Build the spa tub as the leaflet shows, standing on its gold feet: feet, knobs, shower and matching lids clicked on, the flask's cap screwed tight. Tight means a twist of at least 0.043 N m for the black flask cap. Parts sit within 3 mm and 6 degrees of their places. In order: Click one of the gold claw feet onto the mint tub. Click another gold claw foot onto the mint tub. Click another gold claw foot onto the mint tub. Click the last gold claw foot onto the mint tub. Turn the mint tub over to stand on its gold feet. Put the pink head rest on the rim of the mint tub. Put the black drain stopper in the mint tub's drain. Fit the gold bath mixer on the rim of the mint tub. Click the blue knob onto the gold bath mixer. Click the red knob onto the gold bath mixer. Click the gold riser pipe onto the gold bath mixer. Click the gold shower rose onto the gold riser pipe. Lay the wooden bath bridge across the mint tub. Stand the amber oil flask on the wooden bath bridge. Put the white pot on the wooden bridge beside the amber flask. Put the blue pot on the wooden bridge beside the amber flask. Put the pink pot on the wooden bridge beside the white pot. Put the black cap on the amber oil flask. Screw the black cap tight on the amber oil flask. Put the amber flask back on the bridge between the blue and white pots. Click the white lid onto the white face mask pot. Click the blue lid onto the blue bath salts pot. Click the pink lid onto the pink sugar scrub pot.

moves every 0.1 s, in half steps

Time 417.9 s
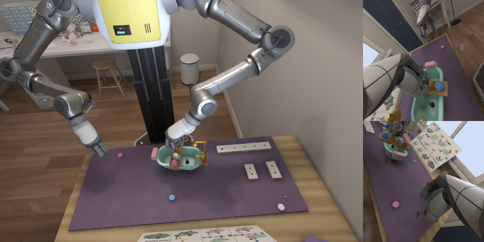C546 R403666371502600499563498423039t514523634i526578635m507579635r489544571e313600435 L486657368496600500592504540009t516466634i526441636m507439635r489454562e581578421

Lt500501500i500499500m500498500
Lt500501500i500498500
Lt499504500i500496500m500496500
Lt499507500i500490500m500491500r500501503
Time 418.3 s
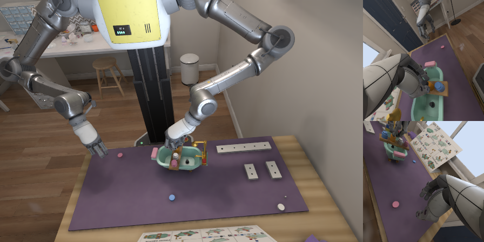C546 R403666371502600499563498423039t514523634i526578635m507579635r489544571e313600435 L486657368496600500592504540015t515468634i526438636m507436635r489454562e581578421

Lt499509500i500486500m500489500r500502506
Lm500490500r500502507
Lt500503500r500501505
Lt500499500r500501504
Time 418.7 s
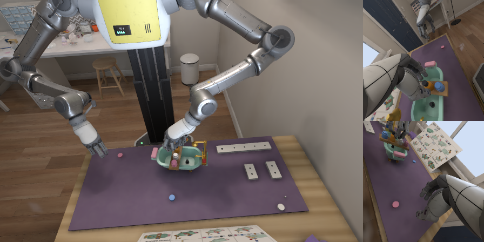C546 R403666371502600499563498423039t514523634i526578635m507579635r489544571e313600435 L486657368496600500592504540034t514475634i526425636m507425635r489456569e581578421

hold
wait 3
L500496502
L500490502
L502482502
